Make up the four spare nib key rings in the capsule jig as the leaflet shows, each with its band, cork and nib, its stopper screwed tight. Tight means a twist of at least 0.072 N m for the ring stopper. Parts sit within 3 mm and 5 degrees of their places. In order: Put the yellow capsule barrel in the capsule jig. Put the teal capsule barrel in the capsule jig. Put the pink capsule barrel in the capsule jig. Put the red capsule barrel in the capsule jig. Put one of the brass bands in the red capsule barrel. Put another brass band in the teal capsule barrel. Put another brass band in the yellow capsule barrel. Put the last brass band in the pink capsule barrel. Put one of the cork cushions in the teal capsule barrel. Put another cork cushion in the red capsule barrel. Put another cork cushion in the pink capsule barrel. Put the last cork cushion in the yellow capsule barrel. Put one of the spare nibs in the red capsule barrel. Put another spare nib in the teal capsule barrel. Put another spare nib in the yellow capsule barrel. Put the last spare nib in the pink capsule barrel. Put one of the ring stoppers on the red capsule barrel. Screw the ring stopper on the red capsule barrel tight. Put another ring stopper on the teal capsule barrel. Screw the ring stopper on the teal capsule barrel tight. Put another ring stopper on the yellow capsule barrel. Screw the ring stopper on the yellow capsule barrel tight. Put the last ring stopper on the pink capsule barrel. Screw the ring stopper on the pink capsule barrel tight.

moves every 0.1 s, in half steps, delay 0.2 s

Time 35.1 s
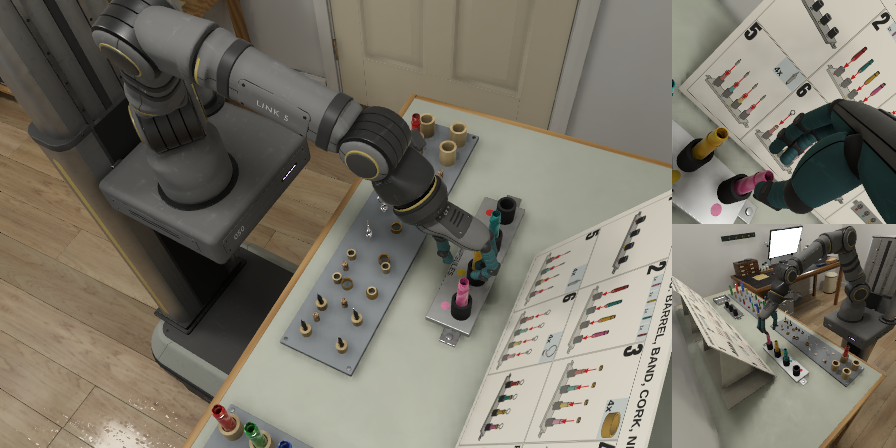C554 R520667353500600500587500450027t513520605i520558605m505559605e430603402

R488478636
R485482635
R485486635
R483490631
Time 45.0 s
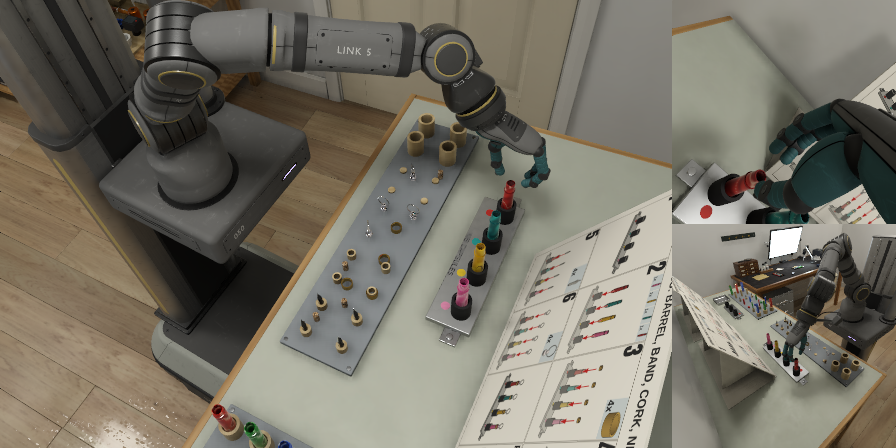C554 R543668387500600500587500450026t513520605i520558605m505559605e442610398

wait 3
Rt500499500i500502501m500499500
Rt500493501i499509502m499493497
Rt500482501i497520501m499484482
Rt500475500i494525499m499479466
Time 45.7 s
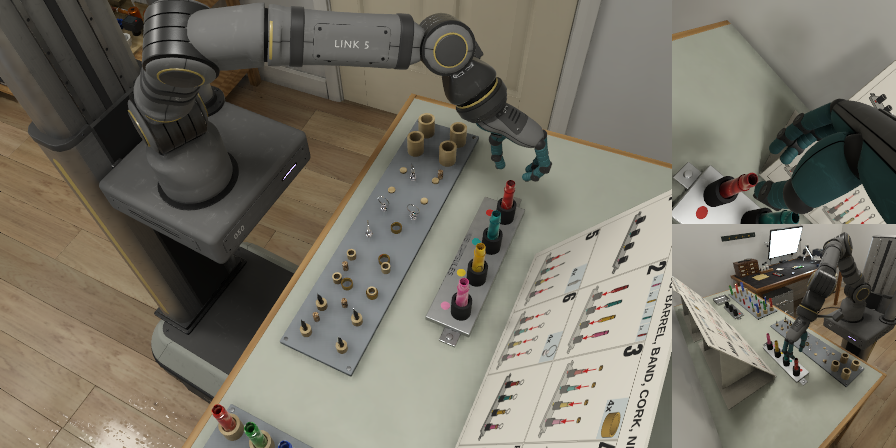C554 R543666387500600500587500450027t513520605i520559605m505559605e441609399

Rt500476498i494521497m500485464
Ri495512497m500495478
Rm501498491
Ri499502499m501499495
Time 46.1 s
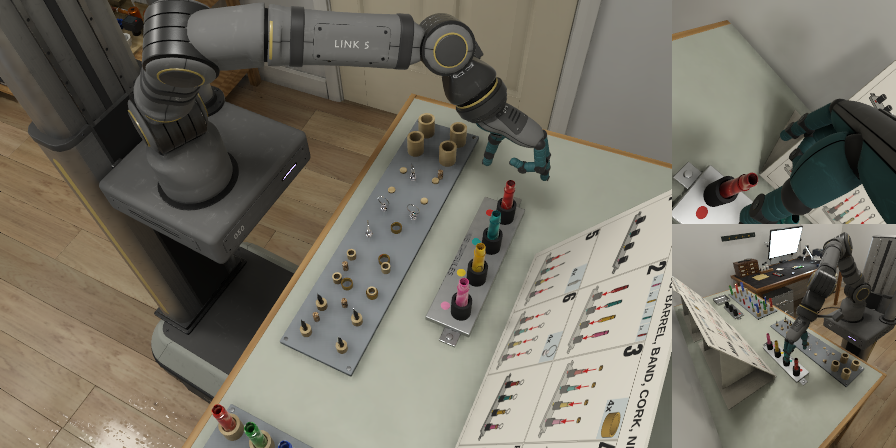C554 R543666387500600500587500450051t512497605i515584606m504538575e441609399

Rm501499496
R492502497t501508500i500495501m500500497
R476506496t501512497i500490497
R450510494t500515491i500488491
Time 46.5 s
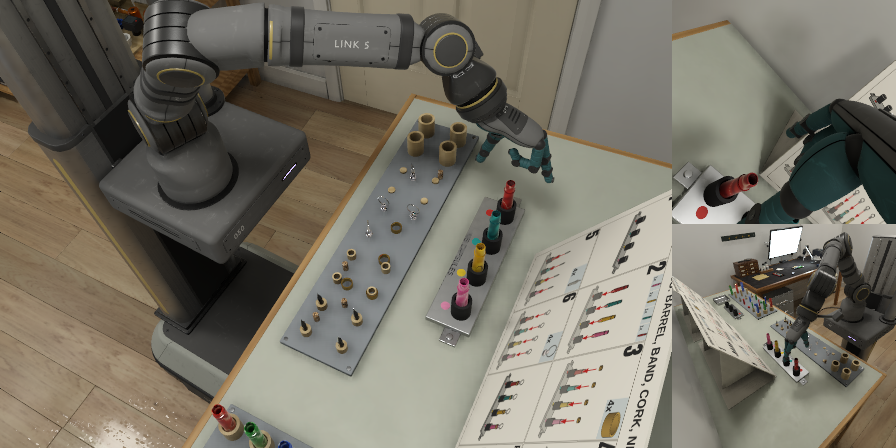C554 R543666387500600500587500450059t512490603i513587604m505536563e441609399

R420514493t500513487i500491489
R395520492t500510489i500492488
R380528493t500510494i500491493
R390532495501500502500t501510497i501489496
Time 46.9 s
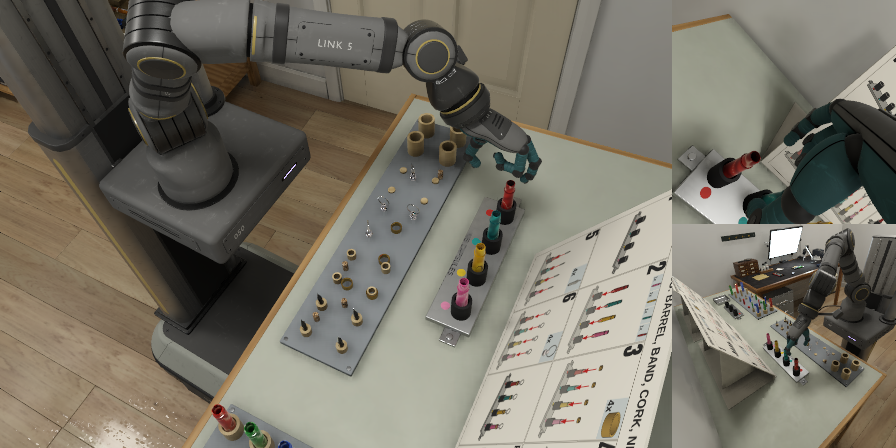C554 R536667386501600500587499450036t513506597i513573598m505536562e435605401

R418530496t500505499i501491499
R445524498t501503500i501495500
R459522498t500501500i500496500
R460522496i500498500
